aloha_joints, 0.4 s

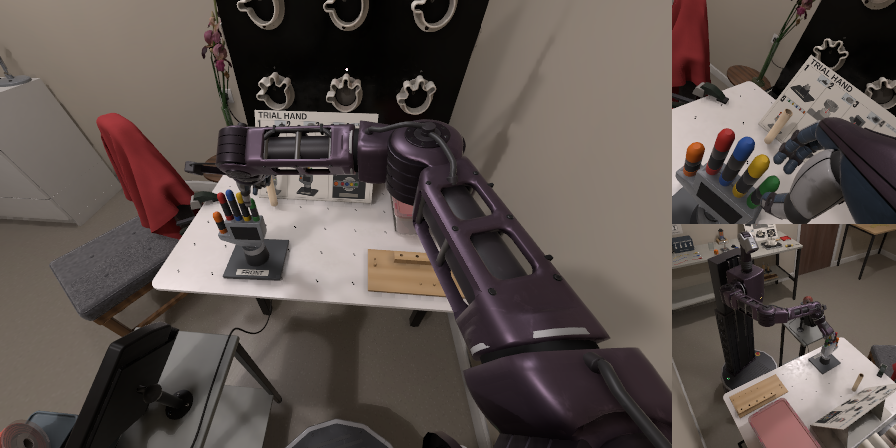R joints 97 11 -98 81 60 -71 92, 606 65 245, 6 18 -98, 98 -19 3, 28, tips 13 19 104, 20 61 105, 4 60 105, -9 36 49, -19 34 44. Torso joints 670. Base. Head -14 46. Camera 131 -20 613, 68 -16 -72, -24 -97 0
[1.696, 0.191, -1.707, 1.410, 1.041, -1.240, 1.600, 0.35, 0.013, 0.019, 0.104, 0.020, 0.061, 0.105, 0.004, 0.060, 0.105, -0.009, 0.036, 0.049, -0.019, 0.034, 0.044, 0.670, 0.000, 0.000, 0.000, -0.239, 0.800]

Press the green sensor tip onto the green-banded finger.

[1.745, 0.394, -1.686, 1.693, 1.022, -1.119, 1.527, 0.51, 0.013, 0.013, 0.105, 0.020, 0.066, 0.105, 0.005, 0.066, 0.105, -0.009, 0.034, 0.053, -0.018, 0.033, 0.048, 0.671, 0.000, 0.000, 0.000, -0.238, 0.800]
